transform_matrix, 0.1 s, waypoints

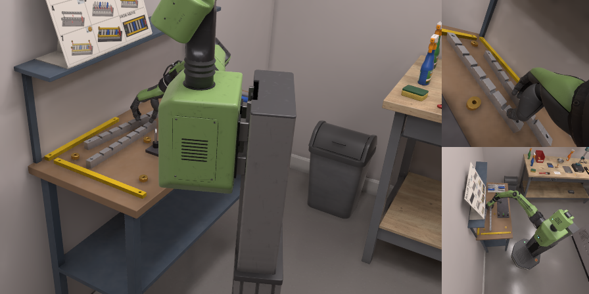R 324 -701 54, 14 0 -99, 99 0 14, 34, tips 15 22 124, 21 71 125, 4 71 125, -12 72 122. Base. Camera -71 1086 964, 5 -87 -49, -99 -9 5
matrix: 0.002 0.990 0.139 0.324 1.000 -0.001 -0.004 -0.701 -0.003 0.139 -0.990 0.054; gripper: 0.034; thumb: 0.015 0.022 0.124; index: 0.021 0.071 0.125; middle: 0.004 0.071 0.125; ring: -0.012 0.072 0.122
base: 0.000 0.000 0.000

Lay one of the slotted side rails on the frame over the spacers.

matrix: 0.080 0.991 0.103 0.339 0.997 -0.081 0.003 -0.700 0.012 0.103 -0.995 0.059; thumb: 0.015 0.022 0.125; middle: 0.004 0.071 0.124
base: 0.000 0.000 -0.001
